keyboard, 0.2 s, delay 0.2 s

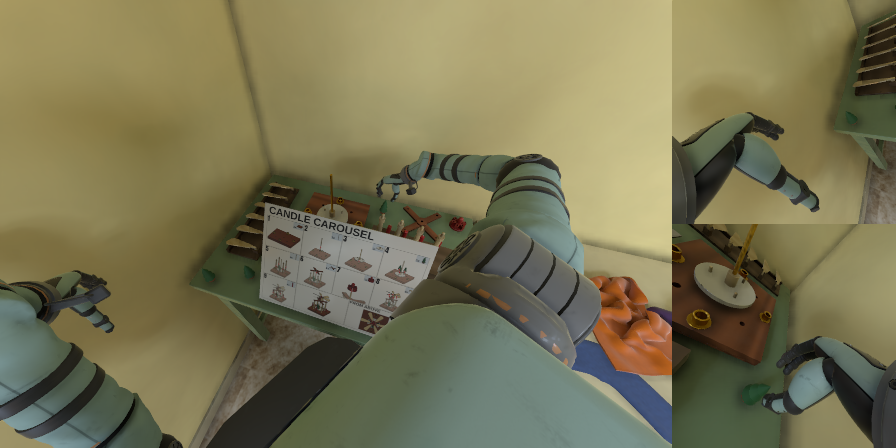R 204 577 614, 0 100 -1, -77 0 63, 38, tips 12 14 104, 20 64 105, 5 65 105. L -400 403 141, 0 100 0, 66 0 -75, 81, tips 13 10 103, 18 -89 104, 3 -90 105. Base. Head -41 49. Camera 667, 2 77 64, 100 -2 0

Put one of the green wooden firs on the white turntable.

-
